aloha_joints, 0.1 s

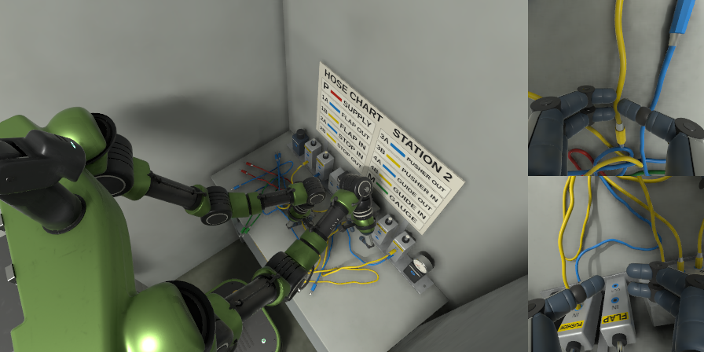R joints -16 33 65 -39 -113 -75, 632 -133 153, 0 0 -100, 17 99 0, 23, tips 0 -21 130, 12 19 130, -12 19 131. L joints -18 24 58 7 -115 14, 535 64 17, 12 0 -99, -99 10 -12, 1, tips 0 10 129, 12 -8 131, -12 -7 131. Torso joints 736. Base. Camera 212 -380 1277, 22 48 -85, 83 -54 -10
[-0.321, 0.420, 1.018, 0.119, -2.002, 0.241, 0.00, 0.000, 0.010, 0.129, 0.012, -0.008, 0.131, -0.012, -0.007, 0.131, -0.275, 0.581, 1.136, -0.679, -1.964, -1.312, 0.18, 0.000, -0.021, 0.130, 0.012, 0.019, 0.130, -0.012, 0.019, 0.131, 0.736, 0.000, 0.000, 0.000]

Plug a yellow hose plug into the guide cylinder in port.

[-0.327, 0.389, 1.080, 0.101, -2.000, 0.234, 0.00, 0.000, 0.002, 0.125, 0.012, -0.003, 0.127, -0.012, -0.001, 0.128, -0.275, 0.580, 1.138, -0.679, -1.964, -1.312, 0.18, 0.000, -0.021, 0.129, 0.012, 0.019, 0.130, -0.012, 0.019, 0.131, 0.736, 0.000, 0.000, 0.000]
